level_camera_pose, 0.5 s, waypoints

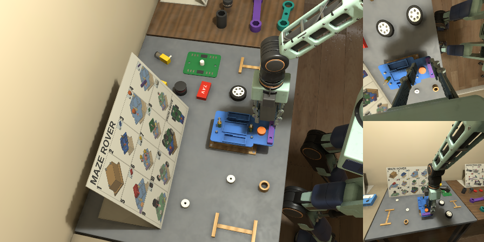R 171 1031 633, 4 100 -1, 98 -4 -21, 42. Base. Camera 1140, -7 85 52, 100 8 0
R543758408504600499598496479042 B500500500

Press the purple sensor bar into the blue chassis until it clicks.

R548759407500600500598500479028
